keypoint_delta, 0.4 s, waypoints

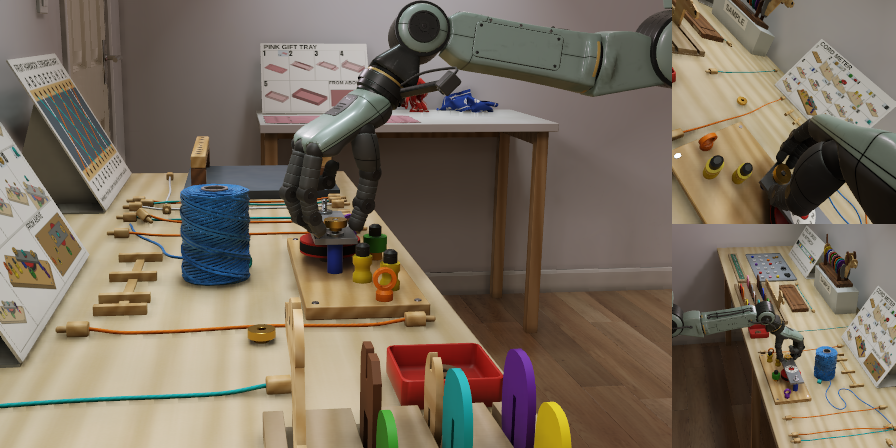R 1 233 1103, 0 100 0, -91 0 -41, 36, tips 20 28 148, 30 84 150, 8 84 150, -13 48 79. Camera 318, 0 21 98, 100 -1 0

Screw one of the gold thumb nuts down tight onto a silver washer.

R499500501486500524516499473t500500500i500500500m500500500r500500500
